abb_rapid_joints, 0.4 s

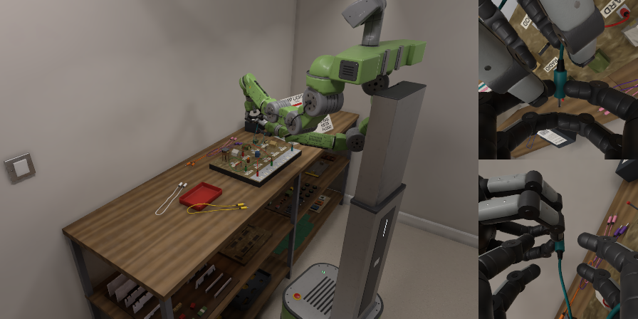R joints -35 -26 52 71 -63 -50 -122, 610 -37 235, 99 -13 -8, -13 -50 -86, 43, tips 18 -31 147, 18 28 146, -18 28 147, -18 -28 147. L joints -17 42 33 34 60 -122 -66, 657 -61 235, 6 -34 -94, 65 73 -22, 6, tips 19 12 131, 18 -10 130, -18 -5 132, -18 5 131. Torso joints 818. Base. Camera -563 1240 921, 64 -61 -47, -69 -72 0
T_ROB_R: MoveAbsJ [-34.6,-26.0,51.7,70.8,-63.2,-50.3,-121.8], vmax, fine, tool0;
T_ROB_R: g_MoveTo 43.2;
T_ROB_R: Set_thumb [18.3,-31.4,147.1];
T_ROB_R: Set_index [18.4,27.8,146.5];
T_ROB_R: Set_middle [-18.4,28.2,147.0];
T_ROB_R: Set_ring [-18.4,-28.2,146.7];
T_ROB_L: MoveAbsJ [-17.3,42.3,32.6,33.7,60.0,-122.2,-66.2], vmax, fine, tool0;
T_ROB_L: g_MoveTo 5.9;
T_ROB_L: Set_thumb [18.5,11.8,130.9];
T_ROB_L: Set_index [18.4,-10.1,130.3];
T_ROB_L: Set_middle [-18.4,-5.0,131.5];
T_ROB_L: Set_ring [-18.4,5.4,131.1];
Set_torso [817.5];
Set_base [0.0,0.0,0.0];

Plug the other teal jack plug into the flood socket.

T_ROB_R: MoveAbsJ [-35.4,-20.5,48.7,66.3,-65.3,-50.5,-118.8], vmax, fine, tool0;
T_ROB_R: g_MoveTo 24.1;
T_ROB_R: Set_thumb [18.4,-20.4,146.0];
T_ROB_R: Set_index [18.4,17.7,145.4];
T_ROB_R: Set_middle [-18.4,17.4,145.9];
T_ROB_R: Set_ring [-18.4,-17.5,145.7];
T_ROB_L: MoveAbsJ [-17.3,42.1,32.7,33.8,60.1,-122.2,-66.2], vmax, fine, tool0;
T_ROB_L: g_MoveTo 0.0;
T_ROB_L: Set_thumb [18.5,8.7,129.0];
T_ROB_L: Set_index [18.4,-4.1,126.4];
T_ROB_L: Set_middle [-18.4,3.0,126.5];
T_ROB_L: Set_ring [-18.4,-2.6,127.0];
Set_base [-0.1,0.1,0.0];
